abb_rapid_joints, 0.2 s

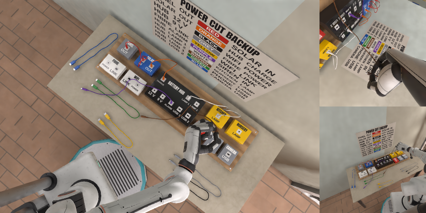R joints 16 7 116 -61 -52 -15, 753 -39 357, 96 -18 -24, 16 98 -7, 0, tips 25 54 155, 27 79 157, 10 64 89, -15 61 79, -32 60 72. Torso joints 487. Base. Camera 529 49 1277, 7 13 -99, 86 -51 0
MoveAbsJ [16.1,7.4,115.8,-60.7,-51.8,-15.5], vmax, fine, tool0;
g_MoveTo 0.0;
Set_thumb [24.6,53.9,154.8];
Set_index [26.7,78.8,157.1];
Set_middle [9.5,64.3,89.3];
Set_ring [-14.6,61.2,79.4];
Set_little [-31.7,59.7,72.3];
Set_torso [487.2];
Set_base [0.0,0.0,0.0];

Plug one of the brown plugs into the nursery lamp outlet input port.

MoveAbsJ [16.1,12.2,113.2,-58.9,-50.8,-17.1], vmax, fine, tool0;
g_MoveTo 0.2;
Set_thumb [25.5,62.7,150.7];
Set_index [27.9,70.8,152.8];
Set_middle [9.5,64.4,89.2];
Set_ring [-15.1,61.6,79.6];
Set_little [-31.1,59.8,72.5];
